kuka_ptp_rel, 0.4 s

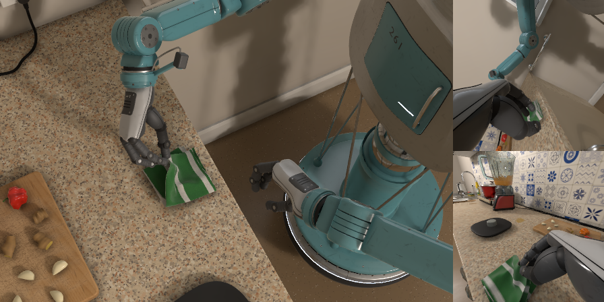R joints 54 14 -22 70 65 -76 7, 596 -73 971, -27 56 -78, 90 43 0, 0, tips 15 41 123, 22 54 125, 4 55 124. L joints 108 50 -118 114 119 -17 -58, 469 86 993, 33 -26 -91, 3 96 -26, 21, tips 15 -29 124, 21 -64 126, 4 -65 126. Torso joints 317. Camera 788 434 2094, -24 -37 -90, -88 47 4

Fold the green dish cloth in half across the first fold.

R: PTP_REL {A1 -6.07, A2 2.59, A3 -3.48, A4 16.51, A5 -17.10, A6 1.41, A7 19.79}
L: PTP_REL {A1 -0.01, A2 -0.05, A3 0.01, A4 -0.04, A5 0.01, A6 0.00, A7 0.01}
L: GRIP(20.5)
